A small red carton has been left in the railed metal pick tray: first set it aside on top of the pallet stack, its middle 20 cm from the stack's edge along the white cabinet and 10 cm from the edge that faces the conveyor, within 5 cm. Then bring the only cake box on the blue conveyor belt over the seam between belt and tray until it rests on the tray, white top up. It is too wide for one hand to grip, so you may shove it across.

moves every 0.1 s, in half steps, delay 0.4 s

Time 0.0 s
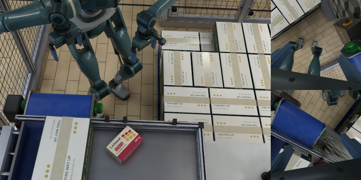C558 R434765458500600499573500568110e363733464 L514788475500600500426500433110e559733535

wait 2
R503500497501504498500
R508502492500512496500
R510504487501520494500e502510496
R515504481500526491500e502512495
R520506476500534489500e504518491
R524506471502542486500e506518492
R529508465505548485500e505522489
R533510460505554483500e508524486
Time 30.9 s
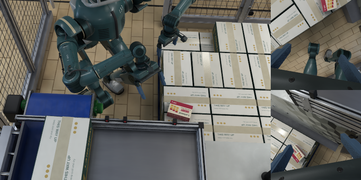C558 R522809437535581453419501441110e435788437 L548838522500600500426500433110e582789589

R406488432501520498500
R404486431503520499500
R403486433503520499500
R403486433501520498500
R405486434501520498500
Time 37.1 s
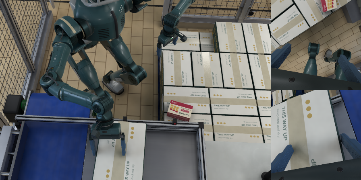C558 R479810363510581442401516505110e416792436 L548837522500600500426500433110e582789589

R504496500
R503480499
R497462501
R491444509498500504500
R486440518499500506500
R482440531500500509500
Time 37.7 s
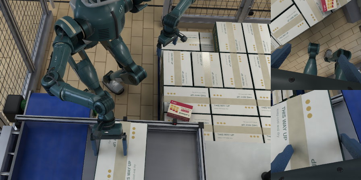C558 R479809363510581443401515505110e418791436 L548838522500600500426500433110e582789589

R478442545501500513500
R479448552500500515500
R480458550500500515500
R485472539501500512500
R490482526501500507500
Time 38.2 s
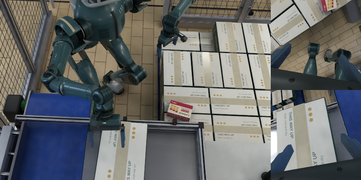C558 R476794369505582442401509504110e418785437 L548837522500600500426500433110e582789589

R496492514
hold
hold
R501500498
hold
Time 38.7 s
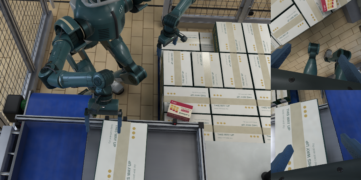C558 R472787378498582442400500504110e416781438 L548838522500600500426500433110e582789589

hold
hold
hold
hold
hold
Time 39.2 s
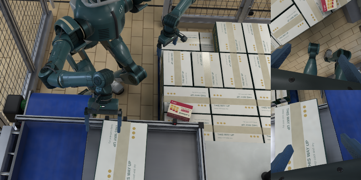C558 R472787378498582443400500504110e416781438 L548838522500600500426500433110e582789589

hold
hold
hold
hold
hold
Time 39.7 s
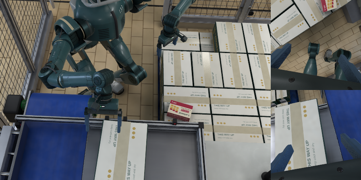C558 R472787378498582443400501504110e416781438 L548838522500600500426500433110e582789589

done
